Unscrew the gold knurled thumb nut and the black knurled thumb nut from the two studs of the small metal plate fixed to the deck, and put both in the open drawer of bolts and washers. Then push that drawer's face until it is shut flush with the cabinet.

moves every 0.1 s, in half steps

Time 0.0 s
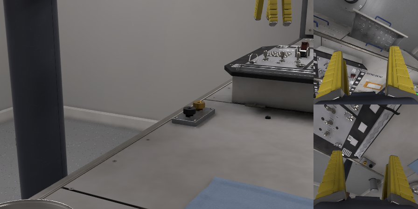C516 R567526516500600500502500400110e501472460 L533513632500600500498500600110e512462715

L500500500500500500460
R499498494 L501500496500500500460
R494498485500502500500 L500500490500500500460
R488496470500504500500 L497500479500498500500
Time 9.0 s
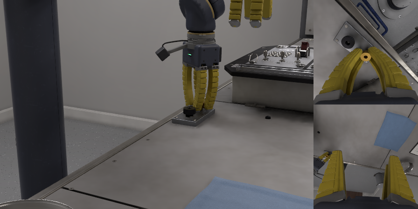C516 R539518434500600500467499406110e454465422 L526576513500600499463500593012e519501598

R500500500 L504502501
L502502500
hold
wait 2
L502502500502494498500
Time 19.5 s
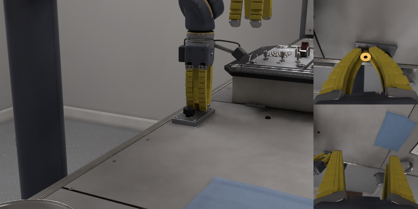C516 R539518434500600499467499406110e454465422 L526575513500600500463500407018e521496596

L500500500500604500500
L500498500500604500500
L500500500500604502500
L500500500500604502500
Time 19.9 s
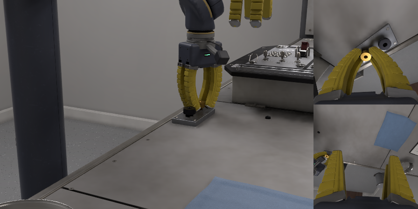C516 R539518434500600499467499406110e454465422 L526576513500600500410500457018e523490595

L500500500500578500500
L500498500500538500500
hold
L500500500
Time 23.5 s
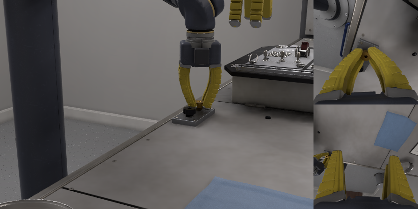C516 R539518434500600500467500406110e454465422 L526575513501600500600499509011e515509598

L500500500500478502500
hold
hold
L500498500500500500500
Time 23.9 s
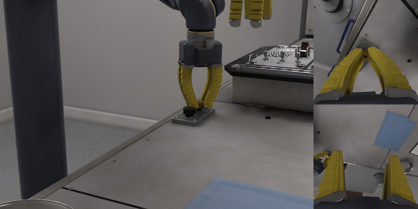C516 R539518434500600500467499406110e454465422 L526575513500600500598500519011e515510598

Le506490499
hold
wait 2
L500496500
hold
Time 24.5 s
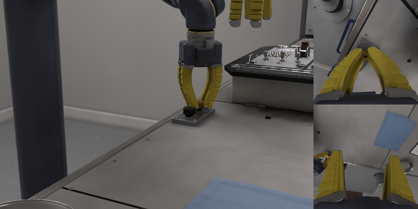C516 R539518434500600500467499406110e454465422 L526575513500600500598500519011e515509598

L500500500
hold
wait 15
L500500500500500500515
L500500500500500500509
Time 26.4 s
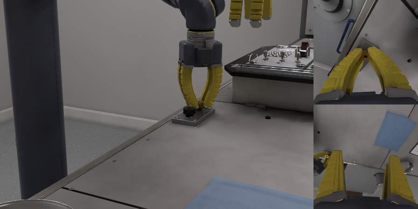C516 R539518434500600500467499406110e454465422 L526575513500600500598500519011e515509598

hold
hold
hold
hold
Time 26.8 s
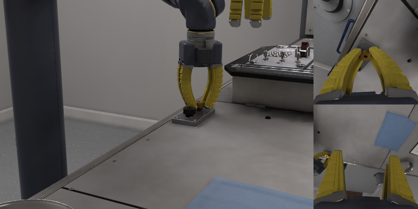C516 R539518434500600499467499406110e454465422 L526575513500600500598500519018e515509598

hold
hold
L500500500500516500500
L500500500500554500500
L500500500500588500500
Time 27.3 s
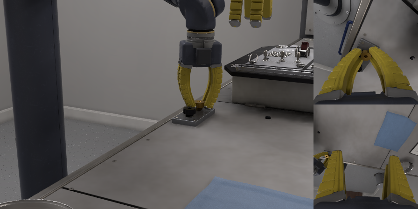C516 R539518434500600499467499406110e454465422 L526575513500600500600500503018e516508598

L500500500500602500500
L500500500500604500500
L500500500500604500500
L502500500500604500500
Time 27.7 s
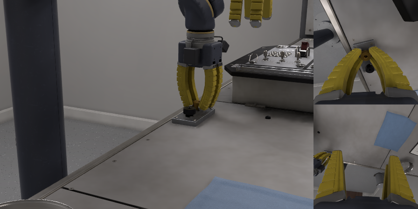C516 R539518434500600499467499406110e454465422 L526575513500600500576500435018e519501597

L500500500500602500500
L500500500500602502500
L500498500500604502500
L500500500500604500500
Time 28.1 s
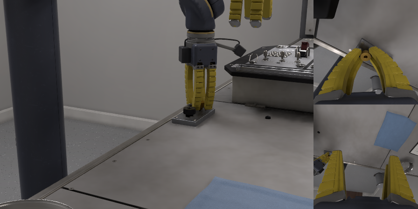C516 R539518434500600499467499406110e454465422 L526575513500600500512500401018e521495596

L500500500500604500500
L500500500500604500500
L502498500500604500500
L498500500500604500500
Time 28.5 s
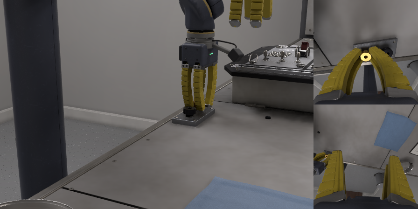C516 R539518434500600499467499406110e454465422 L526575513500600500441500419018e523489594

L498500500500604500500
L500500502500604500500
L502498500500582500500
L500500500500542500500
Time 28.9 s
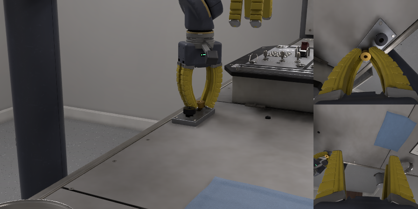C516 R539518434500600499467499406110e454465422 L526575513501600500403501476018e523484593

hold
hold
L502500500
hold
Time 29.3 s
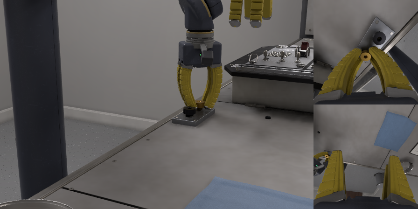C516 R539518434500600500467499406110e454465422 L526575513501600500402501481018e523484593

hold
hold
L500500500500500500481
hold
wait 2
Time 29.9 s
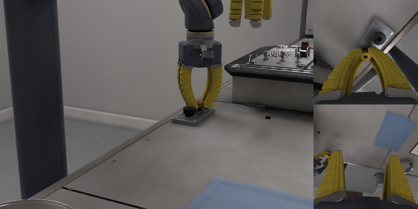C516 R539518434500600500467499406110e454465422 L526575513501600500402501481013e523484593

hold
hold
hold
hold
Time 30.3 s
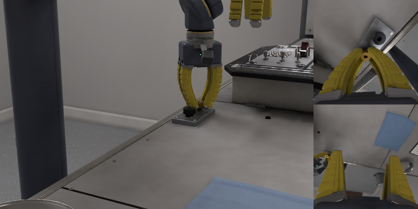C516 R539518434500600499467499406110e454465422 L526575513501600500402501481011e523483593

hold
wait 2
L500500500500478500500
L500500500500438500500
L500500500500408500500
